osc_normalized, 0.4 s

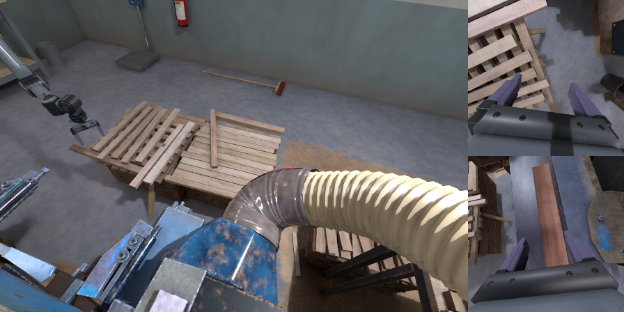R 469 -434 989, 57 24 -79, 39 -92 0, 71. L 549 330 754, 3 -4 -100, -11 -99 3, 94. Base. Camera 1591 260 1531, -40 50 -77, 74 67 5

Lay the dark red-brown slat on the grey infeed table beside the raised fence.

[-0.030, 0.027, 0.132, 0.000, 0.000, 0.000, -0.50, 0.000, 0.000, 0.000, 0.000, 0.000, 0.000, -1.00, 0.000, 0.000, 0.000]
